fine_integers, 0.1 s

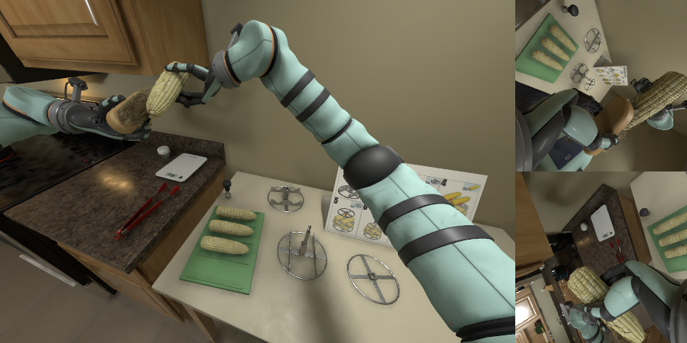R 546 141 1379, 10 98 18, 34 14 -93, 34, tips 15 15 104, 18 61 105, 4 62 104. L 471 202 1337, -27 -84 47, -8 51 86, 37, tips 12 -13 104, 17 -62 105, 3 -63 105. Base. Camera 120 -6 1445, 80 -7 -60, -8 -100 1
54554,14050,137862,-13862,-1561,-3557,3351,1487,1536,10411,1786,6115,10510,359,6180,10419,47146,20194,133725,10395,-2875,-731,3745,1228,-1281,10435,1690,-6250,10516,350,-6322,10523,0,0,0

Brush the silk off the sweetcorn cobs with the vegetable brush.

54519,14078,137900,-13853,-1534,-3569,1867,1687,5536,8711,1655,3342,9429,404,4551,9836,47030,19983,133306,9382,-2834,-1032,2262,1524,-4271,9550,1743,-4243,9995,286,-5328,10238,-7,3,3
